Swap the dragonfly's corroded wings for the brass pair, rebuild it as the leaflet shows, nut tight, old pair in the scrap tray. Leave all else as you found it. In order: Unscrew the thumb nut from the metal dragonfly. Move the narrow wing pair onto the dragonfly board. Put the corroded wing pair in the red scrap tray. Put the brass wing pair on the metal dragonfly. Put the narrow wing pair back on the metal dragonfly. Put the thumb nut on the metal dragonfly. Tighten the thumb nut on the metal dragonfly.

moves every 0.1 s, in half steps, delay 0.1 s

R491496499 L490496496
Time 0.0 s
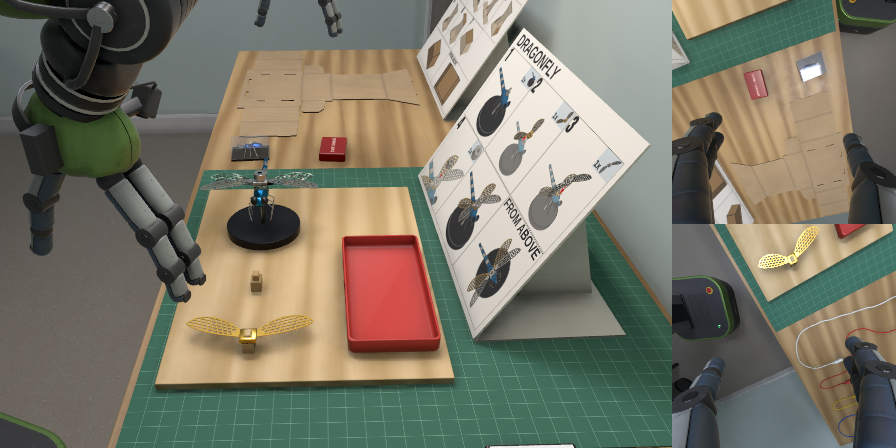C533 R452575354500600500593499463126t500425646i512574647m488574647e386489355 L482576534500600500407500536126t500575645i512426647m488426647e420494499

R490492501 L490490496
R490480501e497492501 L490480496e501486498
R491462499e500466500 L490462496e501466498
R489446498e503444499 L490444496e503446499
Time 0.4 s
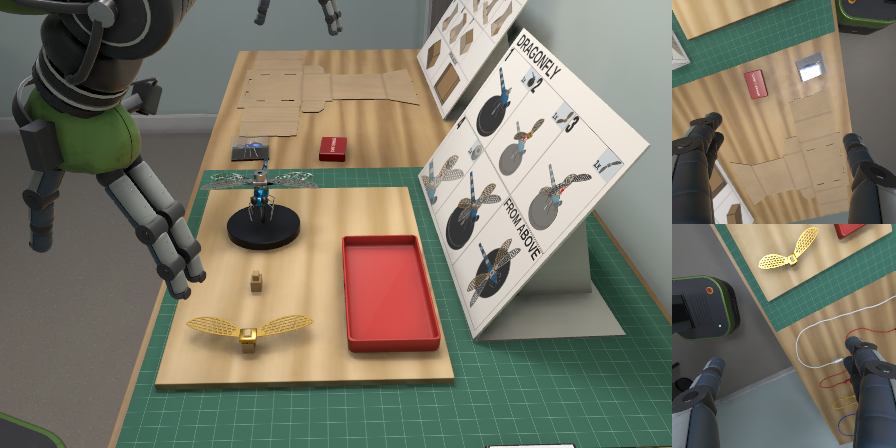C533 R452573354500600500593500463126t500425646i512574647m488574647e386489355 L482574534499600500407499536126t500575645i512426647m488426647e420494499

R488434500e503428499 L489432495e504432500
R488432500e503434499 L489430495e503432499
R491434499e500444500 L489432495e501438498
R491440499e497456501 L489438495e499448497
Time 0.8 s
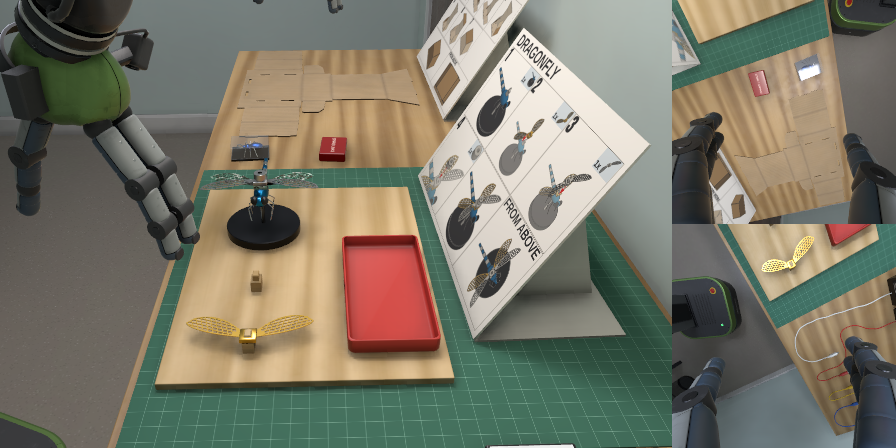C533 R452563354500600500593500463126t500425646i512574647m488574647e387476355 L482564534499600500407499536126t500575645i512426647m488426647e421483499

R493440500e497456501 L489438495e499450497
R491440499e497456501 L489438495e499450497
R491442499e497460501 L489440495e499454497
R491450499e493482500 L489450495e495466497
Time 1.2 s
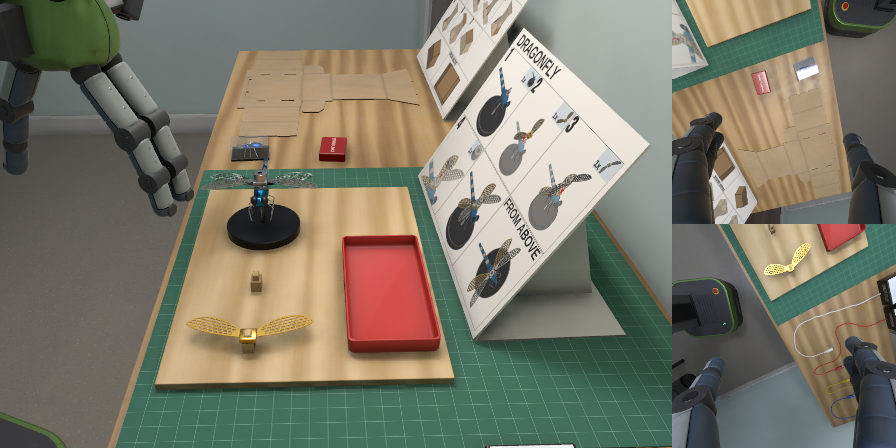C533 R452553354500600500593500463126t500425646i512574647m488574647e387467355 L482554534499600500407499536126t500575645i512426647m488426647e421473499

R491468499e493498500 L489466495
hold
hold
hold
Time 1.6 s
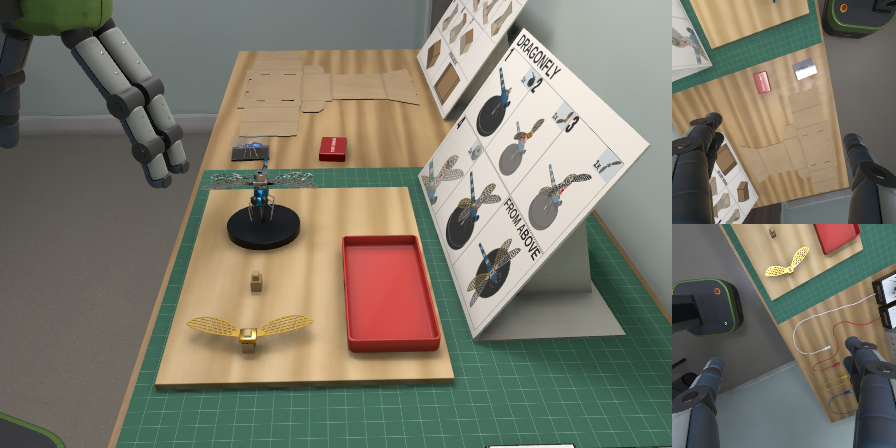C533 R452549354500600500593500463126t500425646i512574647m488574647e386463355 L482549534499600500407499536126t500575645i512426647m488426647e420468499

L492494497 B501501501
B505504506
B513510516
R492496502 B522517527
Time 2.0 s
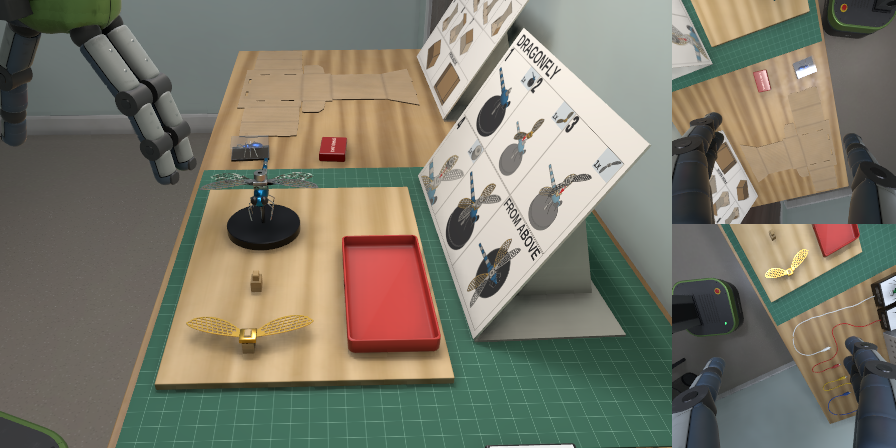C533 R454548356500600500593500464126t500425646i512574647m488574647e387464356 L482549536500600500406500535126t500575645i512426647m488426647e421468500

B530524538
B536530546
B541535552
B544537556
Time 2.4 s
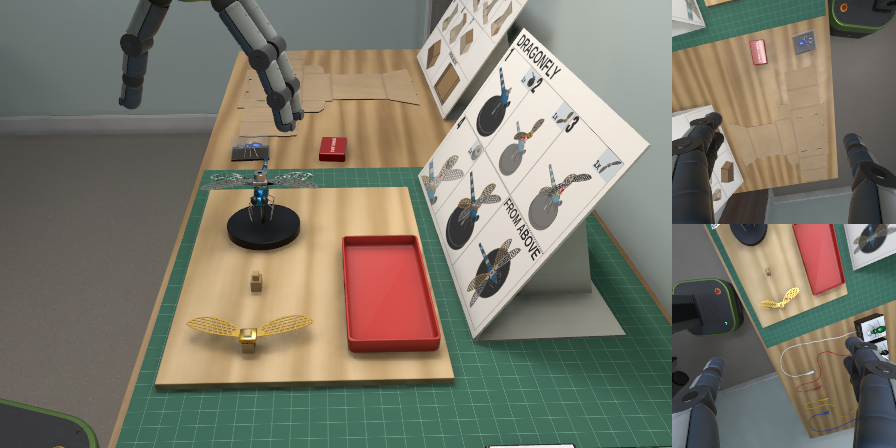C533 R476548379500600500597500475126t500425646i512574647m488574647e407464370 L483549561500600500403500525126t500575645i512426647m488426647e426468516

B545538559
B545538558
B542536555
B538532549
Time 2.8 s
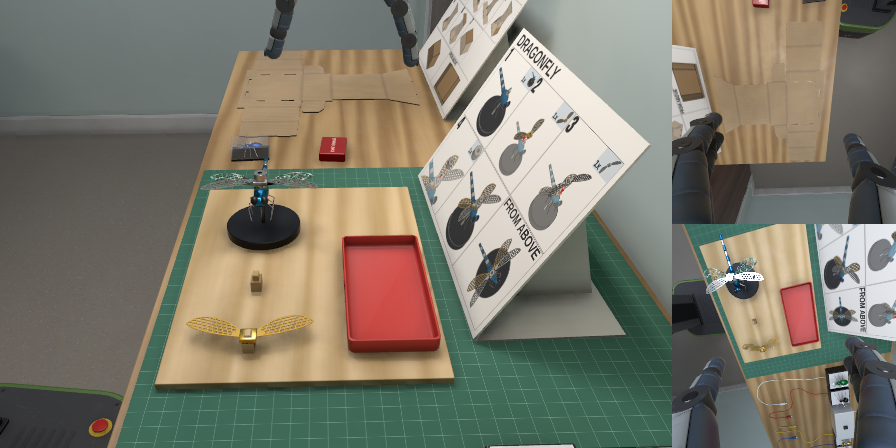C533 R504549418500600500600500491126t500425646i512574647m488574647e437463398 L482550600499600500400499508126t500575645i512426647m488426647e431468545

B532527542
B526521532
B518514522
B509506511
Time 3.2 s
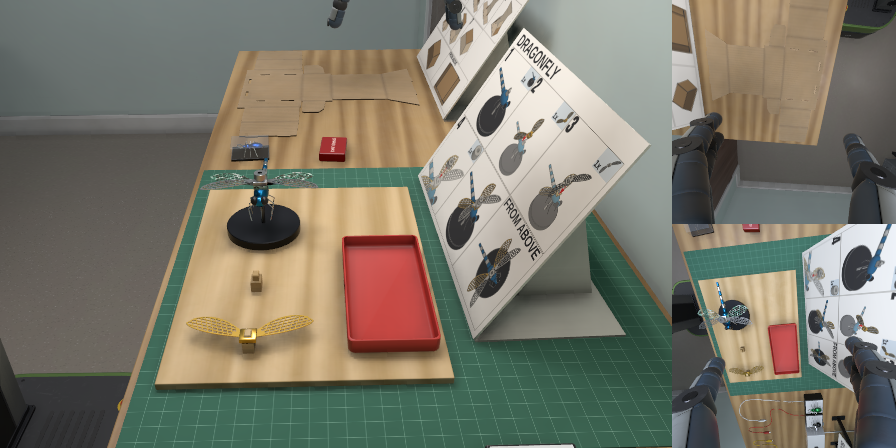C533 R519549447500600499600500502126t500425646i512574647m488574647e456462421 L477550626499600499400499497126t500575645i512426647m488426647e432468567

hold
hold
hold
hold
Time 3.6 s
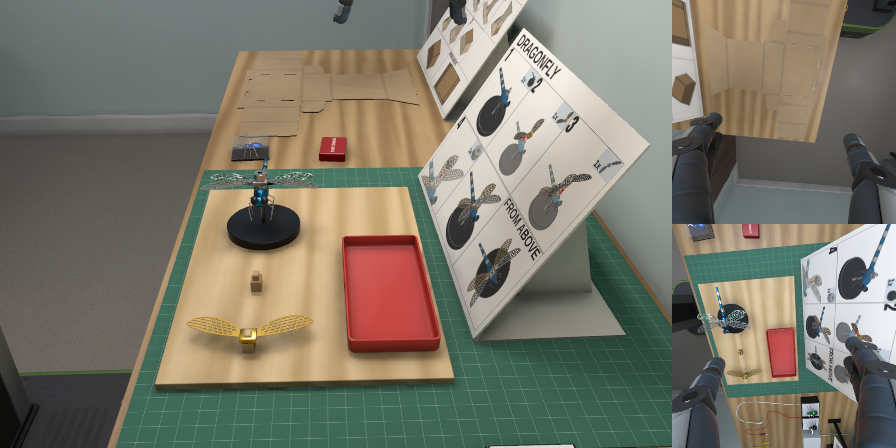C533 R519548449500600500600500503126t500425646i512574647m488574647e459462425 L475549627500600500400500496126t500575645i512426647m488426647e432468570

hold
hold
hold
hold
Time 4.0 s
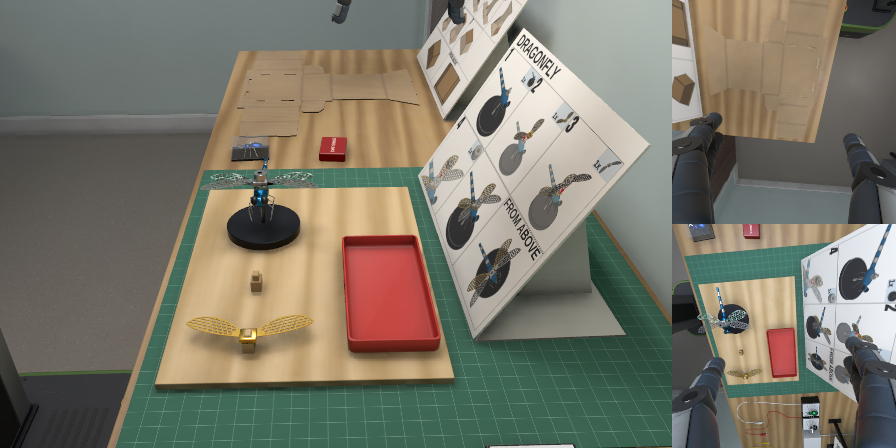C533 R519548450500600500600500503126t500425646i512574647m488574647e459463425 L475550627500600499400500496126t500575645i512426647m488426647e432468570

hold
hold
hold
hold
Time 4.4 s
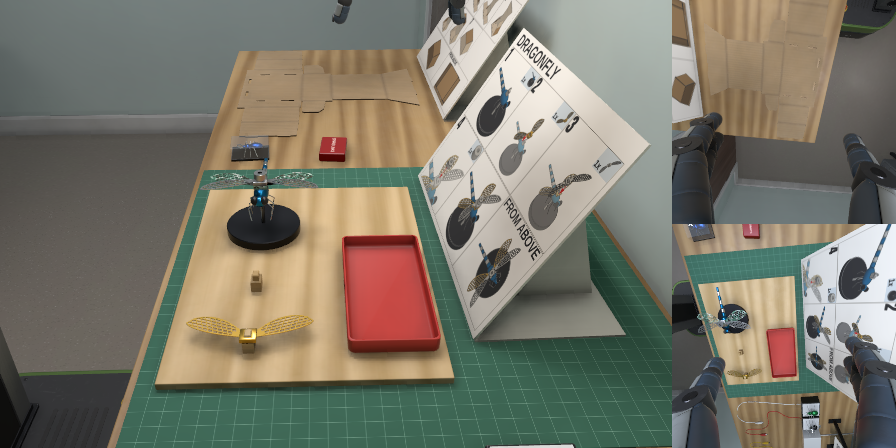C533 R519548449500600500600500503126t500425646i512574647m488574647e459463425 L475549627500600500400500496126t500575645i512426647m488426647e432468570

R496510488499506497500 L518508471499512497500t500493500i500507500m500507500e507526481
R500522481499512497500 L544518447497524493500t500488500i500512500m500512500
R502534471499518494500 L565528425496534491500t500488500i500512500m500512500
R501540465499520494500e488570478 L569530418496536491500t500489500i500511500m500511500
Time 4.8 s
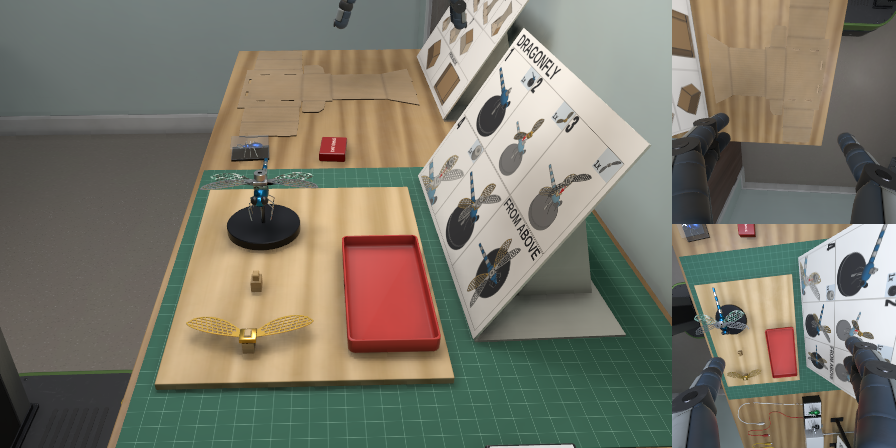C533 R520551448501600499600499499126t500425646i512574647m488574647e459464424 L480552623501600498400502504114t500566646i512435647m488435647e433471567

R500538462499520494500e489556477 L568528413496538491500t500489500i500511500m500511500
R498536466499520494500e490550478 L568528410494538491500t500489500i500511500m500511500e526526450
R497536467499520494500e497530479 L563526405494540491500t500489500i500511500m500511500
R495536466499520494500 L560528403494540491500t500489500i500511500m500511500
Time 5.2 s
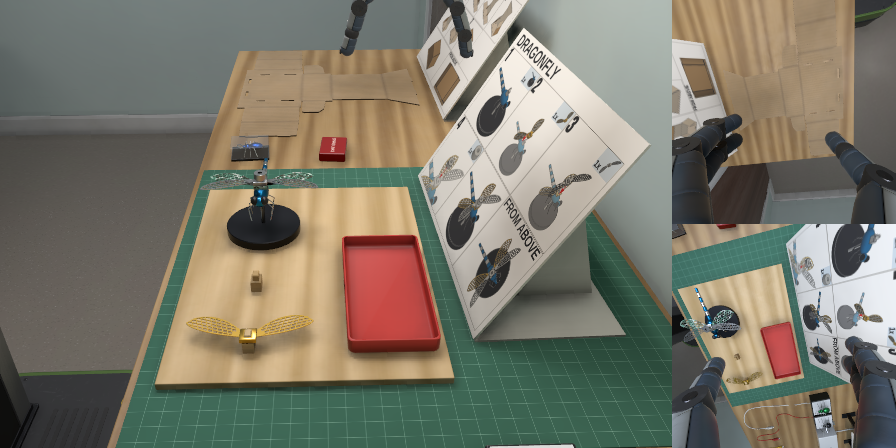C533 R522558442504600498599496488126t500425646i512574647m488574647e456475420 L493557609506600495404507526088t500553646i512448647m488448647e437477559

R492536467500522496500 L554528402495540492500t500489500i500511500m500511500
R491536466500522496500 L549528398496540491500t500489500i500511500m500511500
R489536465500522496500 L545526396496542491500t500489500i500512500m500512500
R490536463499522494500 L543522393495542492500t500489500i500511500m500511500
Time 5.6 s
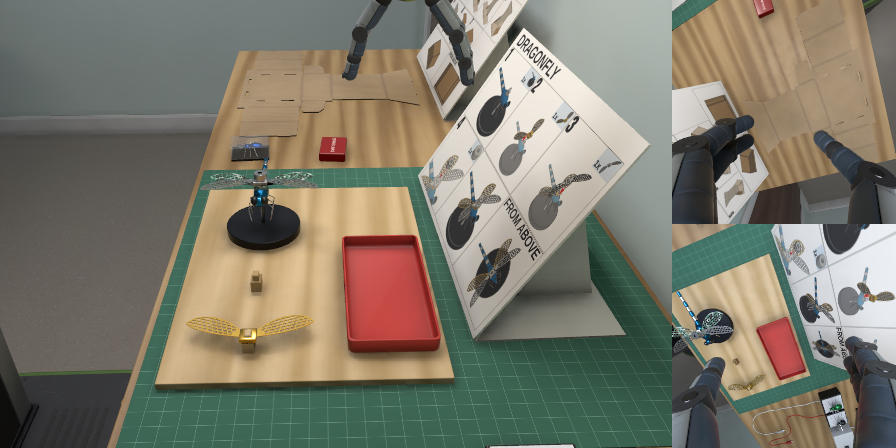C533 R522564438506600497597494475126t500425646i512574647m488574647e454483416 L503562593508599490413512547062t500540646i512461647m488461647e439486549

R489536465499522494500 L543522393495544492500t500492498i500506499m500506499
R487536464498524496500 L541524389495544492500t500497500i500503500m500503500
R485536463499524497500 L538526385497544493500t500493499i500505499m500505499
R485536463499524497500 L533526382496544495500t500485496i500512497m500512497
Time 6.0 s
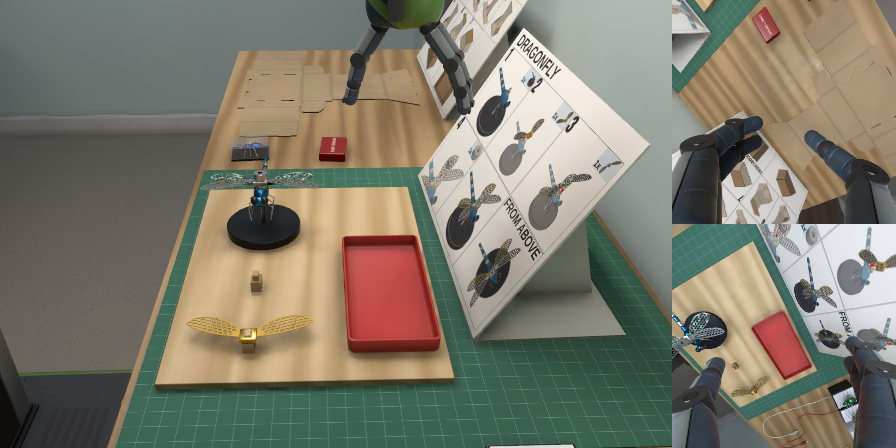C533 R521571432508600495592491463126t500425646i512574647m488574647e451491412 L511567575509598485428517568045t500531645i512469647m488469647e439494539

R483534463500522496500 L527524380496546495500t500496499i500503499m500503499
R481534462500524496500 L522524382496546495500t500505501i500498501m500498501
R478532463500524496500 L514524382497546493500
R477532465499524497500 L511522384499546494500
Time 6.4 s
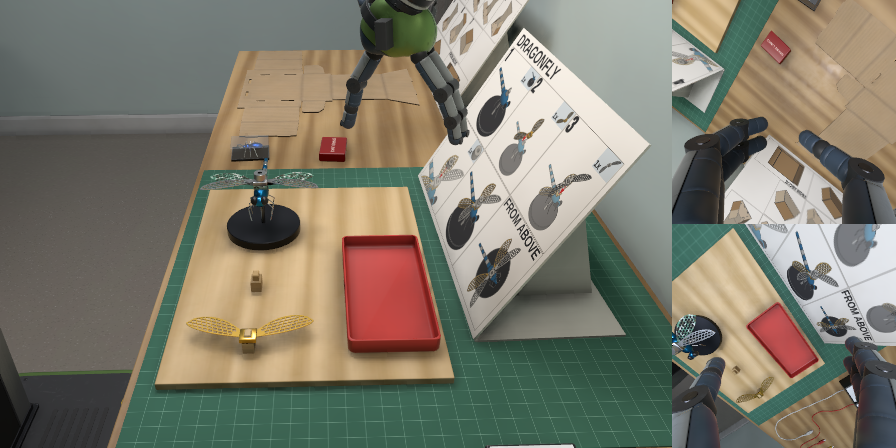C533 R519577426509599494586489451126t500425646i512574647m488574647e446499408 L517572555507598481449520584037t500527645i512473646m488473646e439501528

R476532466501524498500 L504520383499546494500
R473532467501524498500 L500520382499546494500i500499500m500499500
R473532467501524498500 L497520380498546496500
R472532466501524498500 L494518381498548496500
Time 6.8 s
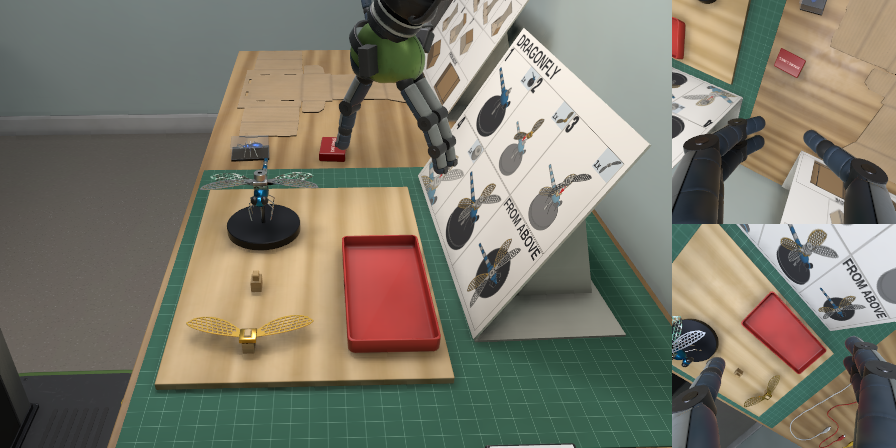C533 R516583420509599493578489439126t500425646i512574647m488574647e441506404 L518575535505598479474521594042t500530645i512471647m488471647e435508518

R472530466501524498500 L490516383500548496500
R470528469501524498500 L483518386500548496500
R469526471501524498500 L477516389500546496500
R466524472501524498500 L470514392500546496500
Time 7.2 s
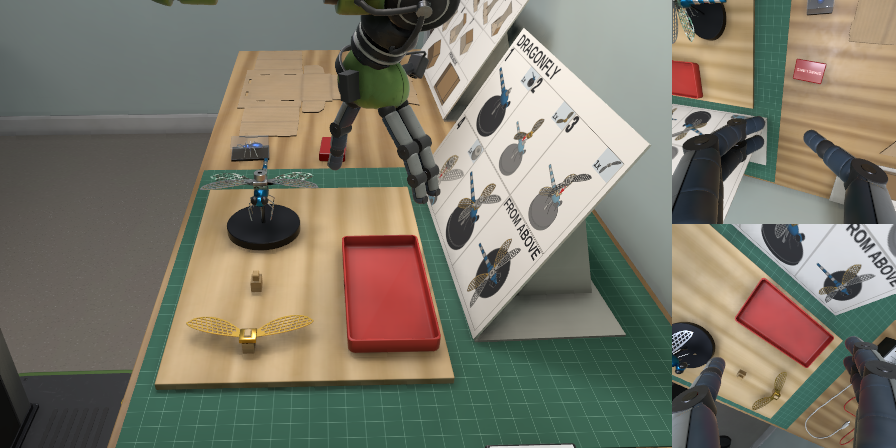C533 R511588415509599492569488428126t500425646i512574647m488574647e434513401 L516579516500598478501522598042t500530645i512471647m488471647e430513509

R463524472502524501500 L466510396500546496500
R462522474502524501500 L462510399502546497500
R461520476502524501500 L460508402502546497500
R462520479503524499500 L457510405503546495500
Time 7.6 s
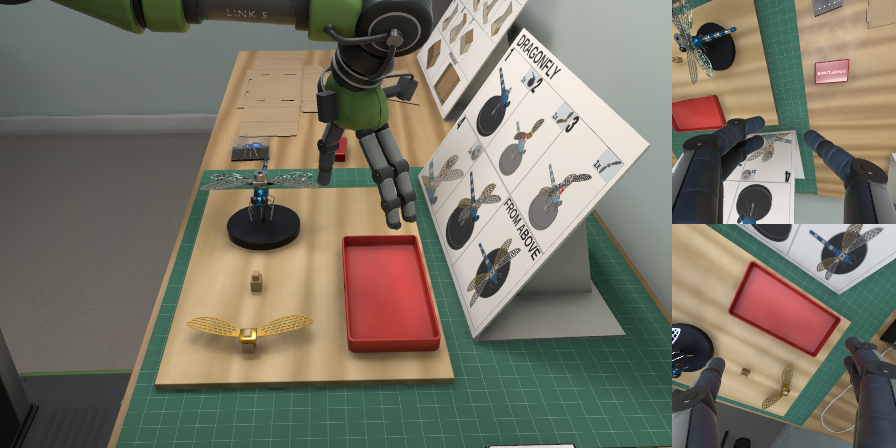C533 R506593410507599492558489419126t500425646i512574647m488574647e427519398 L511581498497598480528520594042t500530645i512471647m488471647e422519502

R459518479503524499500 L454508410503546495500
R457516478503524499500 L451506416503546495500
R457514478502524501500 L450506417503546495500
R459512479502524501500 L448506421505544496500
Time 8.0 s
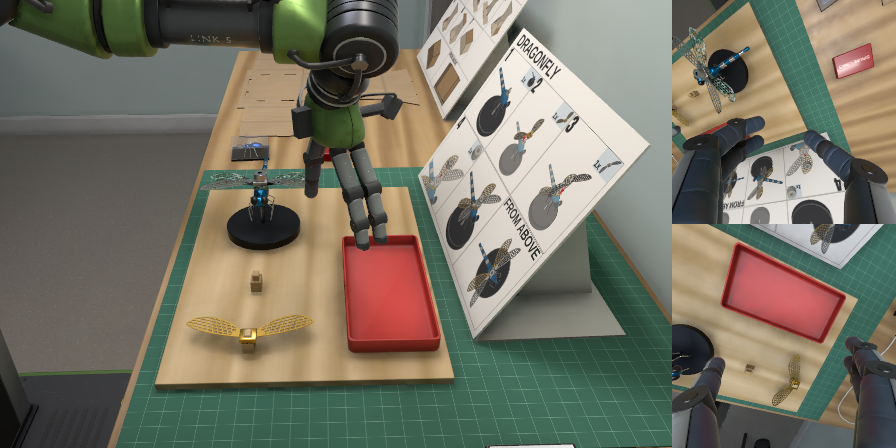C533 R499596406506600493546491412126t500425646i512574647m488574647e419525396 L504582483494598483552517583042t500530645i512471647m488471647e414524497

R458510481503524502500 L446506424505544496500
R457510483504522500500 L445504429505542496500
R456510484504522500500 L445502433503542495500
R456508487503522502500 L446498436504542493500
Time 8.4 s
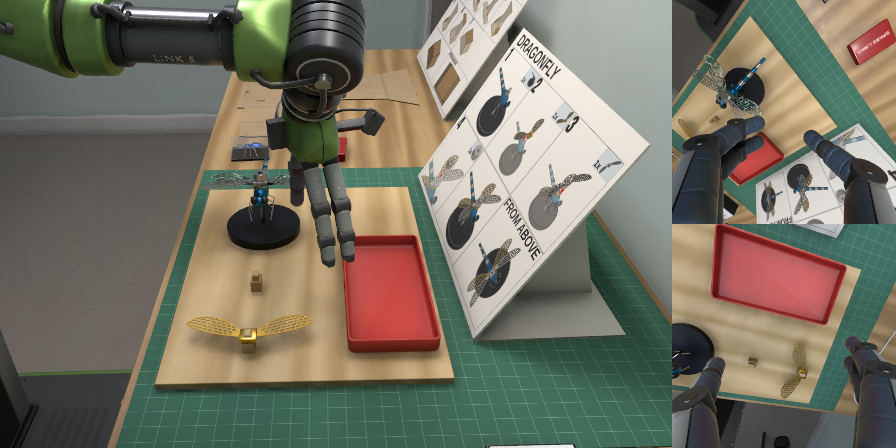C533 R492598403504600494534493406126t500425646i512574647m488574647e411529395 L495583470493599488572513568042t500530645i512471647m488471647e405528494

R457506490503522502500 L444498439504542493500
R457504490503522502500 L443498441506542494500
R455504489503522502500 L441496447506540494500
R456502491504520500500 L442494450506540494500
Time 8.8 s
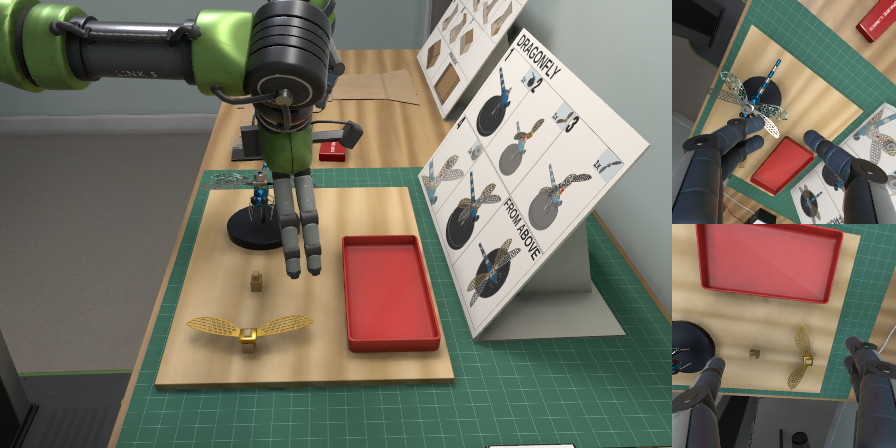C533 R485599401503600496521495402126t500425646i512574647m488574647e403532394 L486583460495600493587508549042t500530645i512471647m488471647e397532493

R458502493504520500500 L441492454506538494500
R457500494503520502500 L442492457505538492500
R457500494505520503500 L444490458505536492500
R461498495505518503500 L447490460504534493500
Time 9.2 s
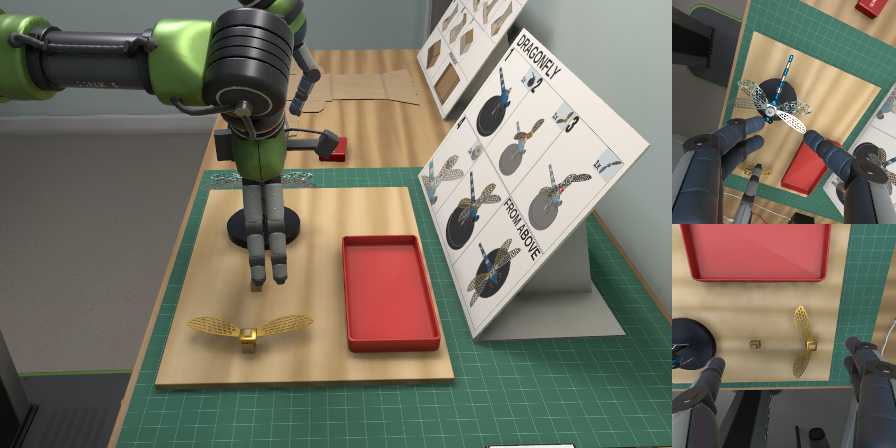C533 R478600399501600498509498400126t500425646i512574647m488574647e395535394 L476582452498600498596503528042t500530645i512471647m488471647e389534493

R474498496 L463490472503524495500
R485498498502506501500 L481494486
hold
hold
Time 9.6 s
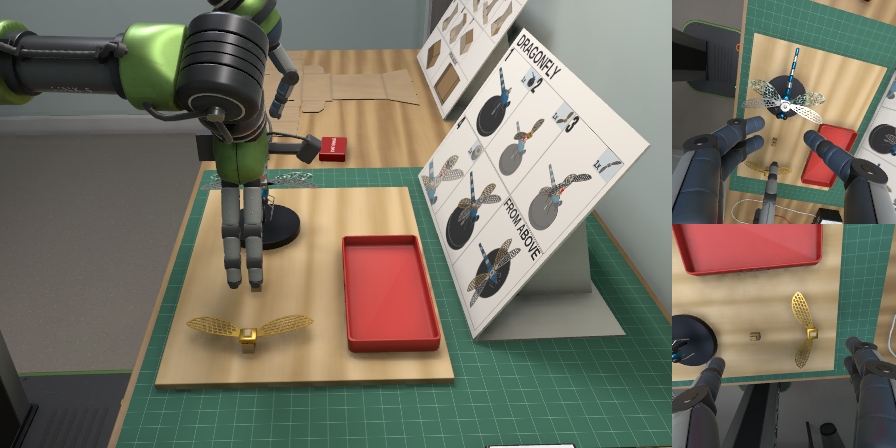C533 R474599399500600500503500400126t500425646i512574647m488574647e389536394 L471581447501600500599499515042t500530645i512471647m488471647e384535495

hold
hold
hold
L496498502
R496498502 L494498501
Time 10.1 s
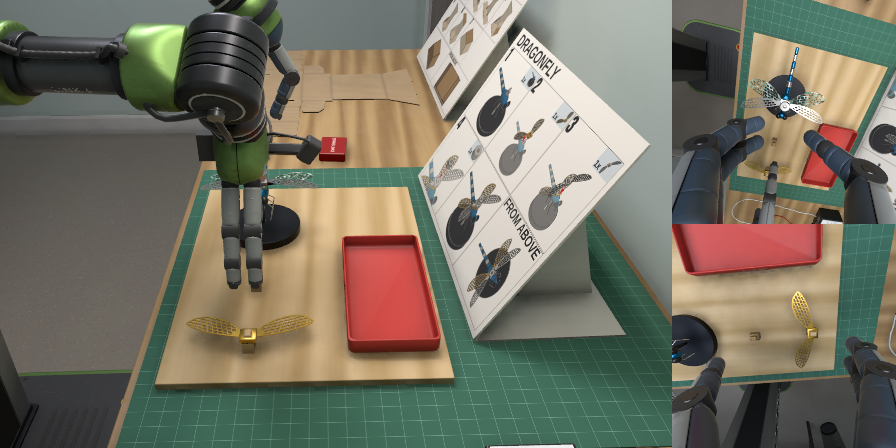C533 R474600399500600500503500400126t500425646i512574647m488574647e389536394 L471581447500600500599500515042t500530645i512471647m488471647e384535495

hold
L496498502
hold
hold
L499508502500508500500t500498500i500502500m500502500
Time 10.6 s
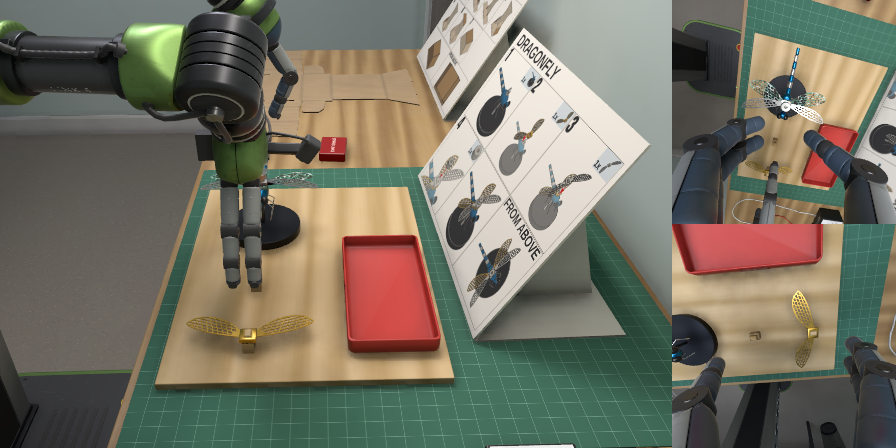C533 R474600399500600500503500400126t500425646i512574647m488574647e389536394 L471581447500600500599500515042t500530645i512471647m488471647e383535495

L498520503500514500500t500489497i500509498m500509498
L498532503500524500500t500497500i500503500m500503500
L499540506500530500500t500488497i500510498m500510498
L499546506500534500500t500503502i500498501m500498501
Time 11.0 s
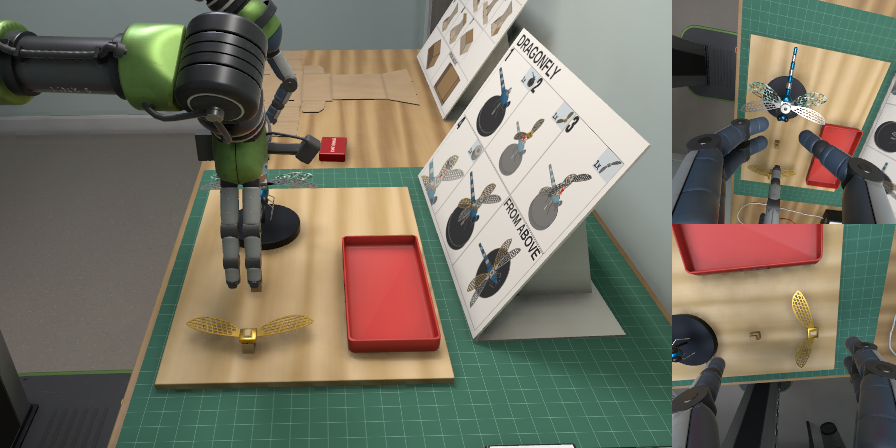C533 R474600399500600500503500400126t500425646i512574647m488574647e389536394 L471584448500600500600500509031t500524644i512476646m488476646e383536496

L500548507500536500500
L500548507500536500500t500506502
L501544506500536500500
L500538504498532499500
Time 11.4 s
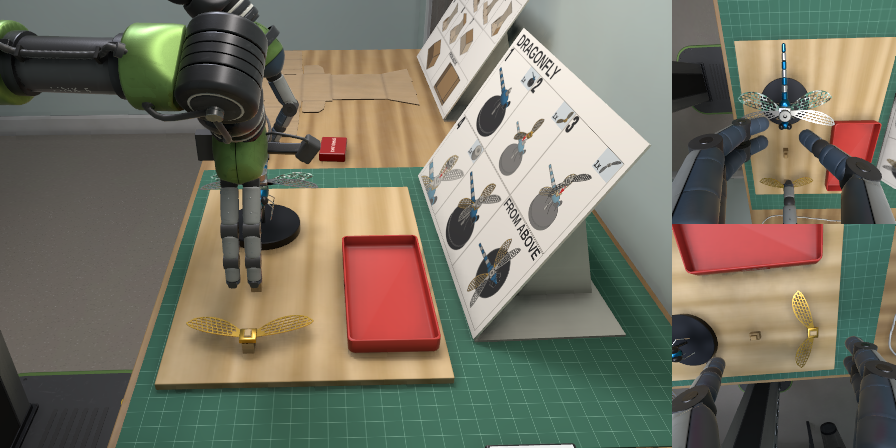C533 R474600399500600500503500400126t500425646i512574647m488574647e389536394 L471592449500600501599500488034t500526646i512475647m488475647e381536497

L501530503498526499500
L499518502
hold
hold
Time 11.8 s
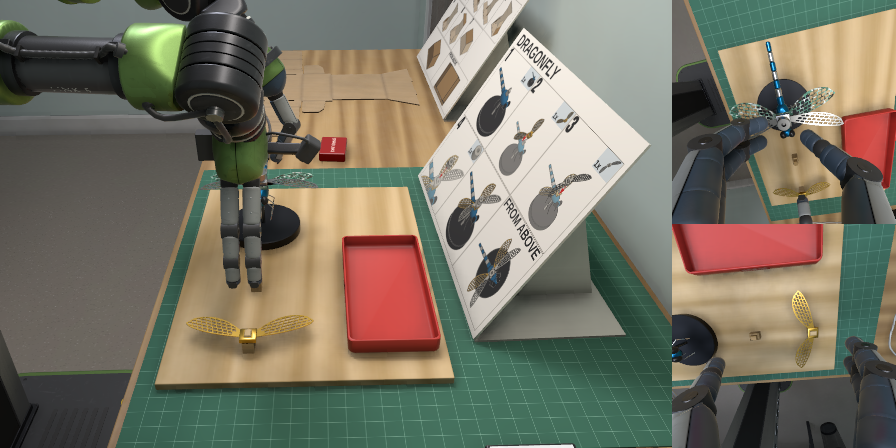C533 R474600399500600500503500400126t500425646i512574647m488574647e389536394 L471597449500600500596500472035t500526646i512474647m488474647e381536498

R497498501
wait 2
L499506502t500497499i500502499m500502499
L499512502t500488496i500509498m500509498
L501518503t500497499i500502499m500502499
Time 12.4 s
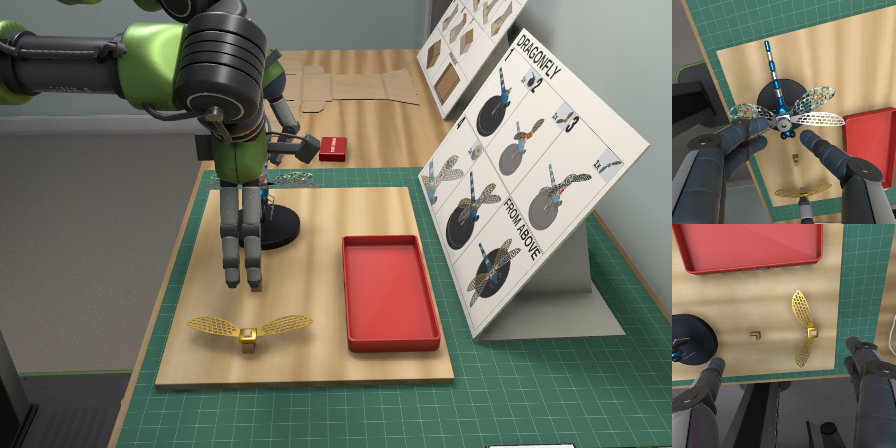C533 R474599399500600500503500400126t500425646i512574647m488574647e389536394 L471598449500600500596500472033t500525645i512475646m488475646e381536498

L502522501t500488496i500509498m500509498
L502524501t500503502i500499501m500499501
L501524498t500495499i500504499m500504499
L500522500t500506503i500497502m500497502
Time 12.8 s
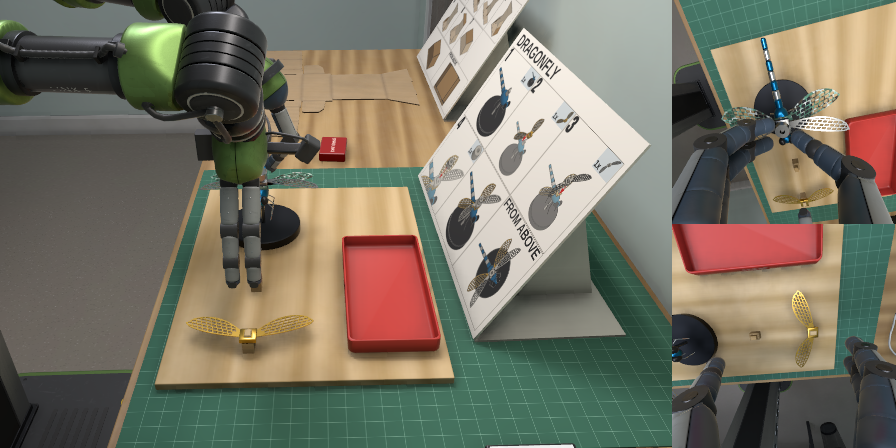C533 R474599399500600500503500400126t500425646i512574647m488574647e389536394 L472602449500600500596500472020t500518644i512481645m488481645e381536498

L500518500
hold
L499504502
hold
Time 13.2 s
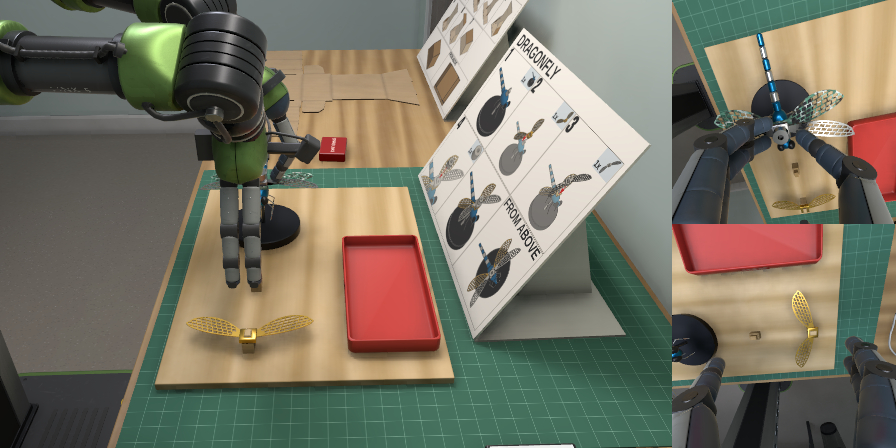C533 R474599399500600500503500400126t500425646i512574647m488574647e389536394 L472605449500600500596500472026t500522646i512479647m488479647e382536498

hold
R499494502 L497500501
R499488502e500488500 Le504488498
R499478502e500478500 Le507476497
R497470501e500468500 Le508468495
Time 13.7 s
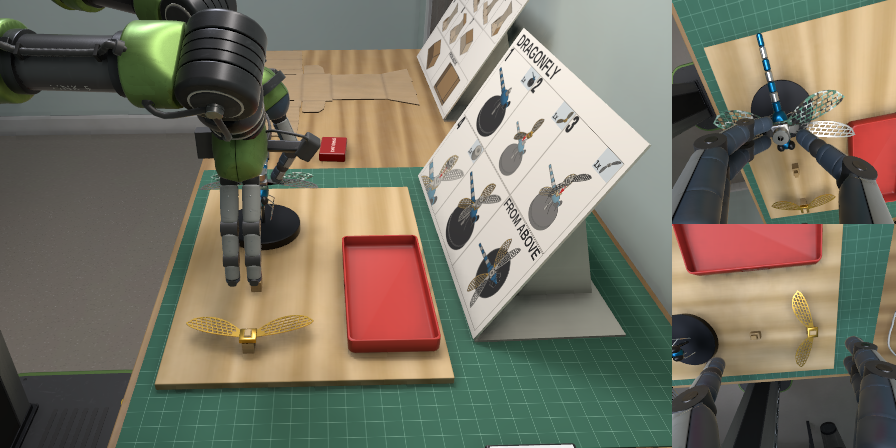C533 R474598399500600500503500400126t500425646i512574647m488574647e389536394 L472605449500600500596500472026t500522646i512479647m488479647e382536498

R497470501e500470500 Le508468495
R497476501
hold
hold
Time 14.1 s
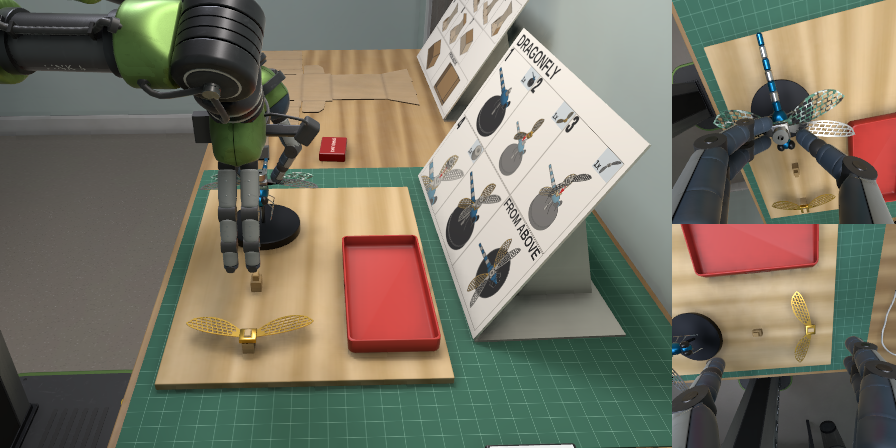C533 R474594399500600500503500400126t500425646i512574647m488574647e389531394 L472605449500600500596500472026t500522646i512479647m488479647e383531497

hold
hold
L497498501t500495500i500506500m500505500
hold
L497498498t500494500m500506500
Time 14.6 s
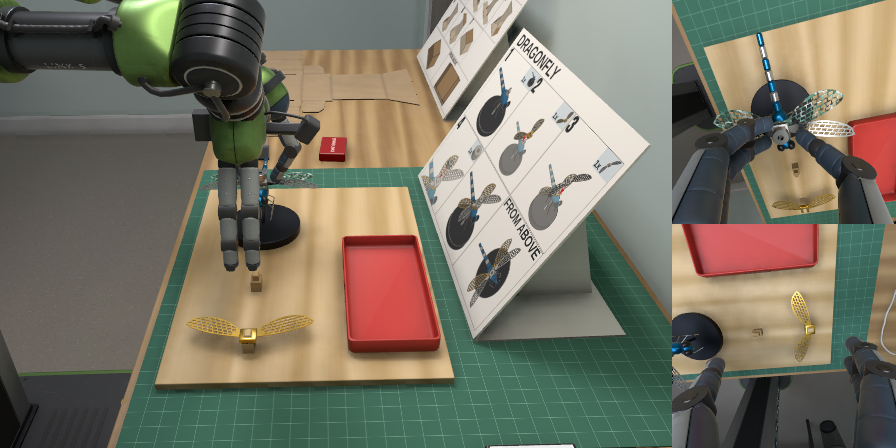C533 R474594399500600500503500400126t500425646i512574647m488574647e389531394 L472605449500600500596500472022t500520646i512481647m488481647e383531497

Lt500494500i500506500m500506500
Lt500494500i500506500m500506500
Lt500494500i500506500m500506500
Lt500499499i500507499m500501499
